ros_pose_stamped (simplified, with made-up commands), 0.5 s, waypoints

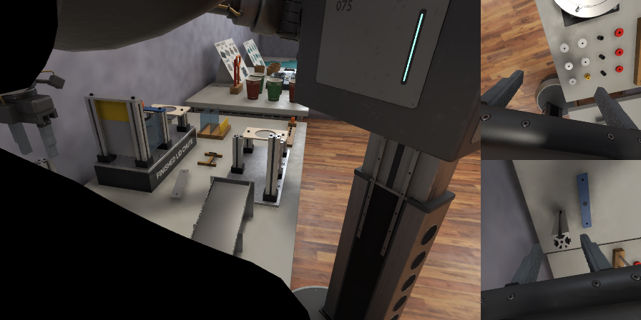R 674 -377 1027, 0 0 -100, -74 67 -1, 58. L 609 315 1067, 0 0 -100, 30 -95 0, 110. Base. Camera 572 327 1301, -45 -76 -47, -86 51 1
right_pose: {position: {x: 0.6742, y: -0.3774, z: 1.0268}, orientation: {x: -0.404, y: 0.915, z: -0.003, w: 0.000}}
right_gripper: {position: 0.0584}
left_pose: {position: {x: 0.6091, y: 0.3151, z: 1.0674}, orientation: {x: -0.988, y: -0.154, z: 0.002, w: 0.001}}
left_gripper: {position: 0.1100}
base: {forward: 0.0000, left: 0.0000, turn_left: 0.000}

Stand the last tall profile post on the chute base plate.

right_pose: {position: {x: 0.6767, y: -0.3745, z: 0.9707}, orientation: {x: -0.396, y: 0.918, z: 0.003, w: -0.002}}
left_pose: {position: {x: 0.6091, y: 0.3153, z: 1.0673}, orientation: {x: -0.988, y: -0.154, z: 0.002, w: 0.001}}
base: {forward: 0.0001, left: 0.0000, turn_left: 0.000}
